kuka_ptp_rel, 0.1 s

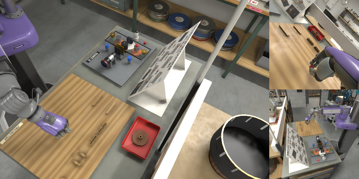R joints -2 84 25 26 -56 -47, 629 97 51, 0 0 -100, 77 64 0, 7, tips 15 37 121, 24 59 122, 6 59 122, -9 31 75, -17 31 66. Torso joints 662. Base. Camera 1033 111 842, -42 37 -83, 59 80 6

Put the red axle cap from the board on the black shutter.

GRIP(0.0)
SET_little({little_x -0.4, little_y -1.3, little_z -1.3})
